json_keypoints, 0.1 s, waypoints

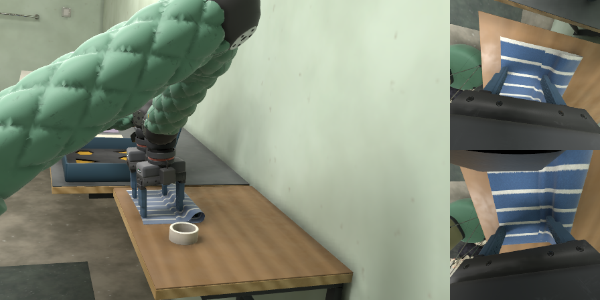R 609 271 18, 9 -1 -100, 99 12 9, 85. L 614 395 17, 8 -1 -100, 99 -9 8, 69. Camera 215 -846 476, 43 87 -24, 90 -41 11
{"right": {"points": [597.9, 272.0, 137.3, 557.0, 265.1, 13.1, 660.5, 277.4, 22.4]}, "left": {"points": [604.5, 396.3, 136.4, 658.7, 391.2, 20.6, 570.2, 399.6, 13.1]}}

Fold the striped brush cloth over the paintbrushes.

{"right": {"points": [591.5, 271.7, 141.4, 554.0, 265.1, 17.2, 652.4, 276.8, 26.8]}, "left": {"points": [599.0, 396.1, 140.3, 651.2, 391.4, 24.2, 566.5, 399.5, 17.2]}}
